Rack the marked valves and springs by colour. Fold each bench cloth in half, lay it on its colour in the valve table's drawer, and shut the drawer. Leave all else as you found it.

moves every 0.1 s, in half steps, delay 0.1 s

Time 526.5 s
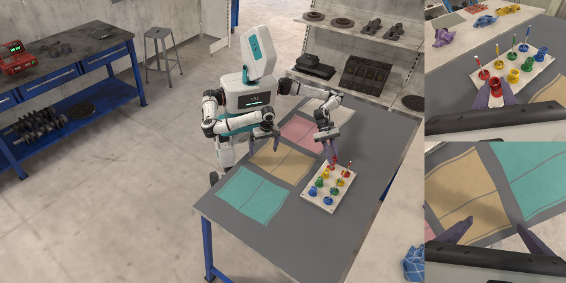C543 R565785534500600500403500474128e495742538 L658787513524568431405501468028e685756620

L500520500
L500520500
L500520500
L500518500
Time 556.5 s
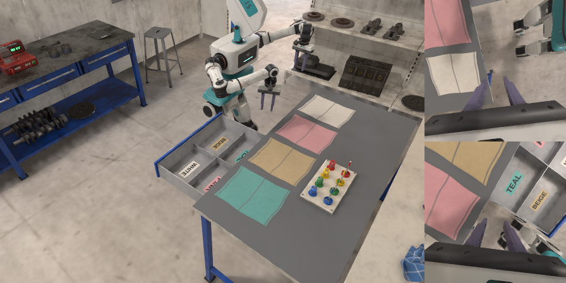C543 R581772615500600500405500530047e510721597 L643744691500600500427500568048e655703760

R503502497 B537500500
B548500500
B555500500
B560500500
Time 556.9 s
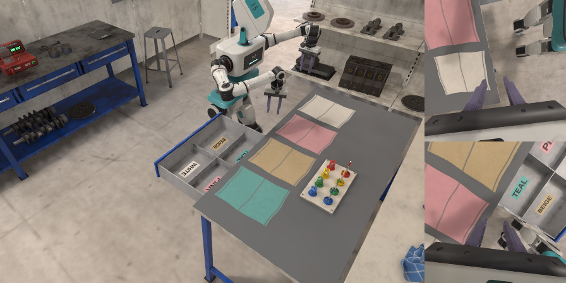C543 R592772605500600500405500530047e521721587 L654744680501600500427501569048e666703749

B562500500
B562500500
B559500500
B553500500
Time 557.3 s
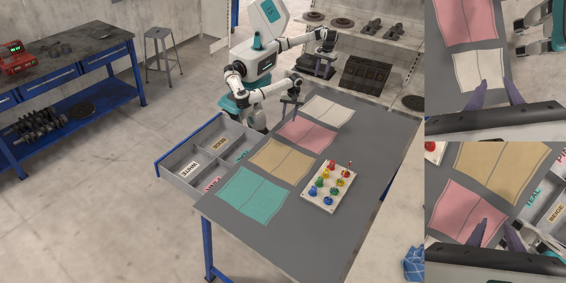C543 R612772586500600500405500531047e541721568 L674744661500600500427500569048e686703731

B544500500
B534500500
B522500500
B510500500
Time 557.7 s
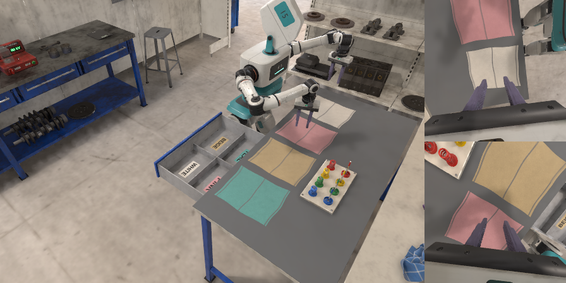C543 R628772571500600501405500530047e557721553 L690744647500600500427500569048e702703715

B502500495
B500500484
B502500470
R500502497 L500500497 B505500456
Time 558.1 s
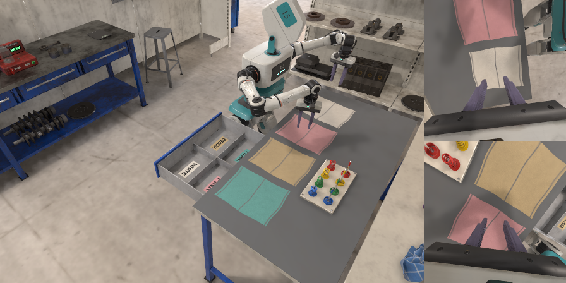C543 R626771570500600500405500532047e555721553 L690744644500600500429500570048e703703713

L500500497 B506500446
R497500500 B506499438
R497500500 L498500499 B506499432
B507500428
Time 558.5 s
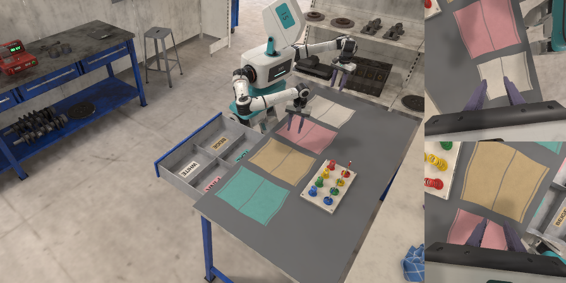C543 R606772561500600500413500549047e529721559 L683744622500600500443500582048e709703683

B507500427
B507500430
B506500435
B505499442
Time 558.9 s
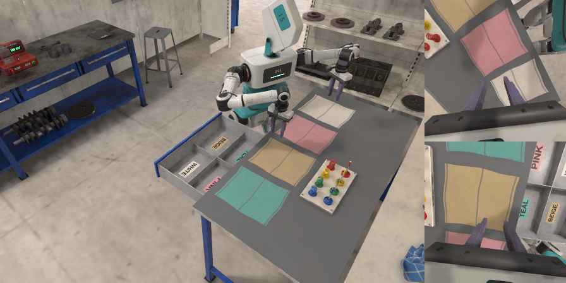C543 R584772556500600500424500565047e511721567 L671744600501600500460500592048e709703659

B504499452
B503500464
L502500501 B502500477
B501500490
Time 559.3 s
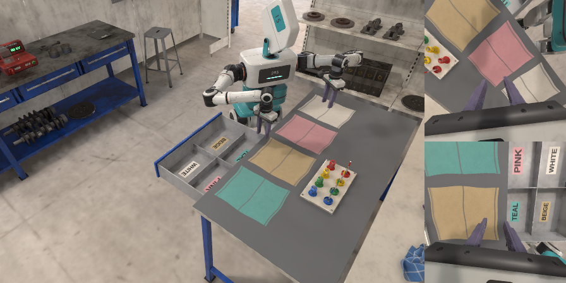C543 R565772555501600500436500577047e494721578 L657744585501600500475500597048e704703636

R503500500 L503500503
hold
hold
hold
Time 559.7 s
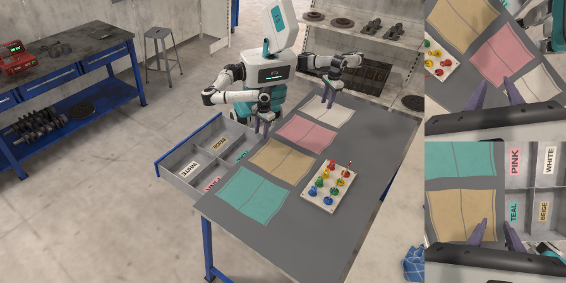C543 R564772555500600500436500577047e494721578 L657744585501600500476500597048e705703636

R502502494 L491508495500496500500e496492499
R507504485500498500500 L482516487500492500500e489484494
R512508476500496500500 L467526477500488500500e483490480
R514510470500496500500 L456536469500484500500e476502467
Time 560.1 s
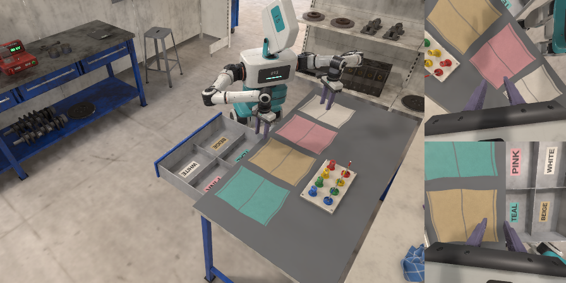C543 R565772553500600500436500577047e497721577 L654746583501600500472500596048e702701634

R515512463500496500500 L448544465500482500500e469504462
R517514457500494500500 L447544464500480500500
R517514457498494499500 L445544462499480502500
R519516458498494499500 L445548460499480502500
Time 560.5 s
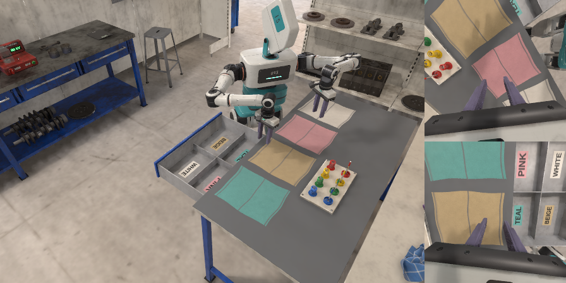C543 R568775546500600501433499574047e501722575 L644755576501600501460500592048e697701627

R518516460497494500500 L441548459499480502500
R518516460499494502500 L438548459497480500500
R518514460 L440548460498478499500
R518514460498496499500 L442548460500478500500
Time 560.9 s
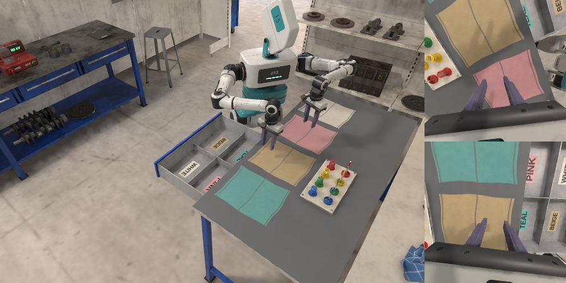C543 R573779536500600501430499571047e510723573 L630767566501600500445500583048e683706615

R518514460498494499500 L442548460499480502500
R516516459498494499500 L443548463497480500500
R517518457497494500500 L443548465497480500500
R520520454497494500500 L446548465499482502500
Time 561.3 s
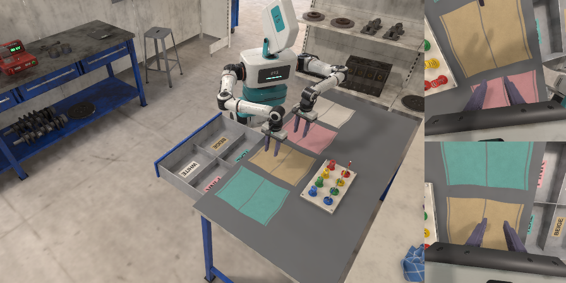C543 R576782527500600501427500568047e518724571 L617777558501600501432500573048e670712607

R519528458500494500500 L456548471499484502500
R515536466500496500500 L471548481497488500500
R509536479497498500500 L485544490
R505534491497498500500 L494538495
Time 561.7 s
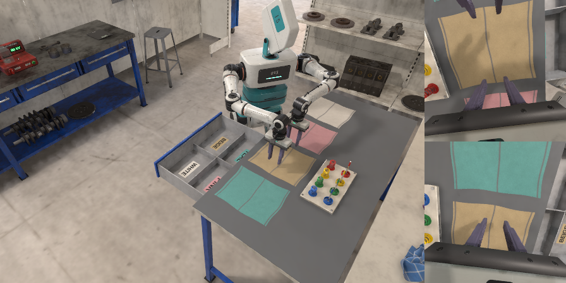C543 R580789518500600501424499565047e527727571 L609788552501600500424500565048e663718604

R503532497 L497534497500500500500
R501532498 L498534499
R501530498 L501530498
R501524498 L503524500
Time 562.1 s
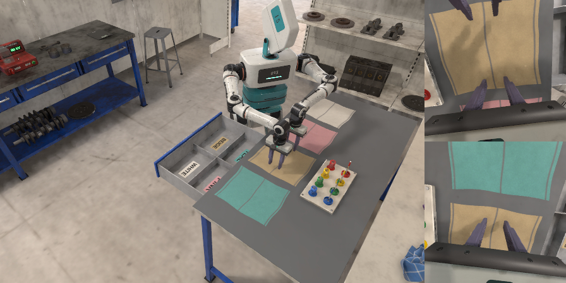C543 R581795518500600500424500565047e528729571 L608795552501600500424500565048e662721603

R500514500 L503512500
L500504500
hold
hold
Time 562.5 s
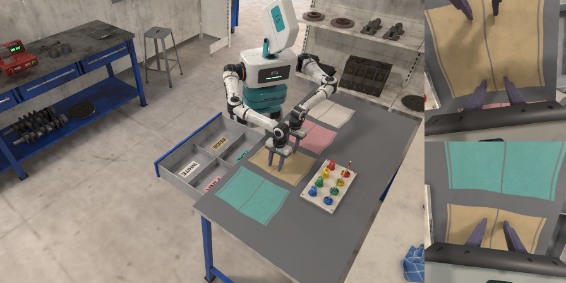C543 R581799518500600500424500565047e528731571 L608798552501600500424500565048e662723603

R500506500 L501504498
R500510500 L503510500e502496501
R497512500 L501514498
R497512500 L501512496
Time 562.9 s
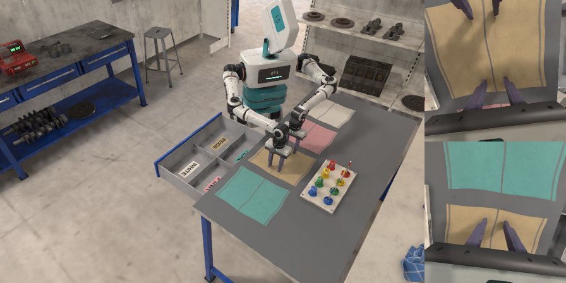C543 R581800518500600500424500565047e528732571 L608800551501600500424500565048e662723603

R498514499 L503512497
R500514500 L501512498
L500508500
L500506500
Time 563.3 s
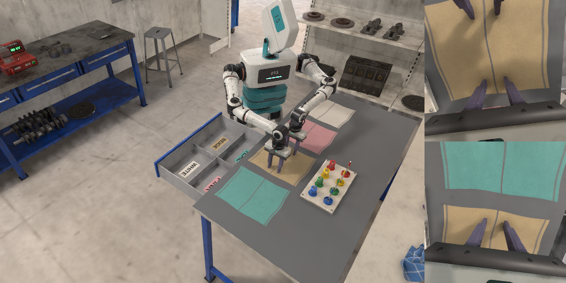C543 R580802518500600500424500565047e528733571 L609802551501600500424500565048e662724603

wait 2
R500506500501500498496 L500506500500500500495
hold
R500506500500500500496
hold
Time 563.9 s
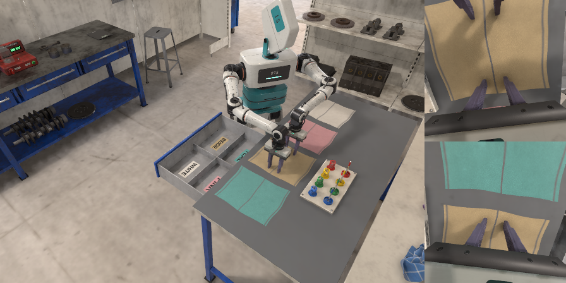C543 R580802518500600500424500565044e528733571 L609802551500600500424500565044e662724603

R501504498500500500497
hold
R500506500500500500494 L501506498500500500494
hold
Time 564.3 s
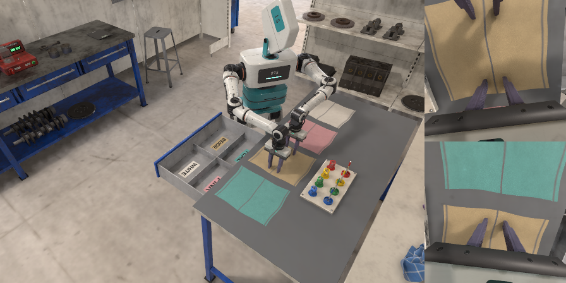C543 R580802518500600500424500565039e528733571 L609802551500600500424500565038e662724603

hold
hold
R500506500501500498495 L500506500500500500495
hold
hold
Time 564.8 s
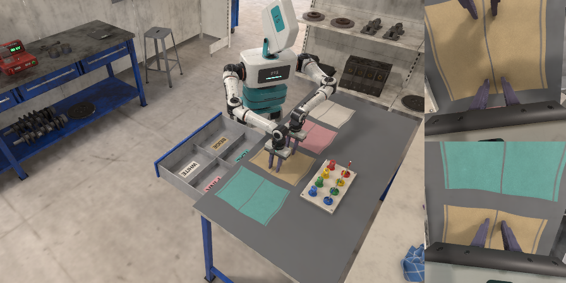C543 R580802518500600500424500565034e528733571 L609802551500600500424500565034e662724603

hold
R501506498500500500495 L500506500500500500495
hold
hold
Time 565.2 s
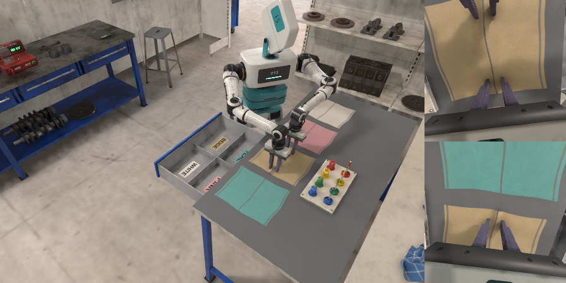C543 R580802518500600500424500565029e528733571 L609802551500600500424501565029e662724603

hold
R501504498500500500495 L503506500500500500494
hold
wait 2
R500506500500500500495 L503506500500498500495
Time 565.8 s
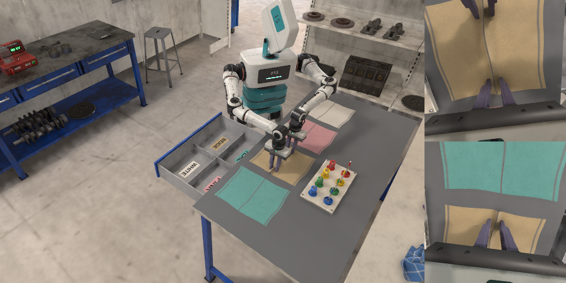C543 R580802518500600500424500565024e528733571 L609802551500600500425500566024e662724603

hold
R500504500500500500497
hold
R501506498500500500497 L501506498501500498495
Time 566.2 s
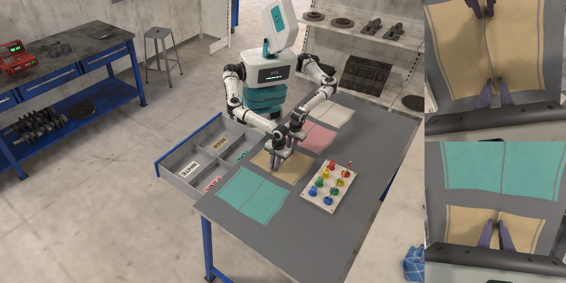C543 R580802518500600500424500565017e528733571 L609802551500600499424500565019e662724603

hold
L500506500
hold
R500504500501500498495 L500506500500500500495
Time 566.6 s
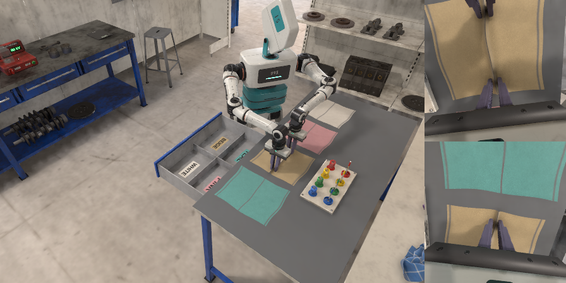C543 R580802518500600500424500565015e528733571 L609802551501600500424501565015e662724603

hold
hold
hold
R500506500500500500497 L503506500500500500497
hold
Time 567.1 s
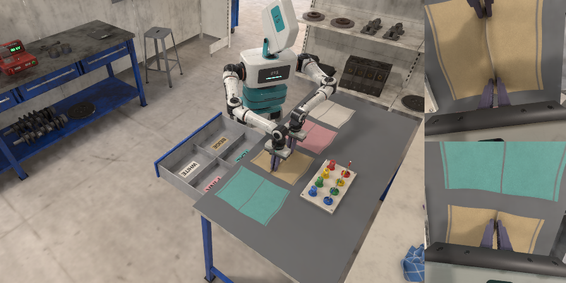C543 R580802518500600500424500565004e527733571 L609802551500600500424501565005e662724603

R501506498500500500504
hold
R501506498500500500495 L500506500500500500495
hold
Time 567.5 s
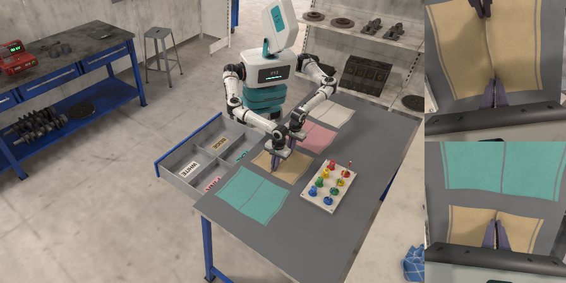C543 R580802518500600500424500565005e528733571 L609802551500600499424501565002e662724603

L500506500
hold
hold
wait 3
R500496500 L500498500
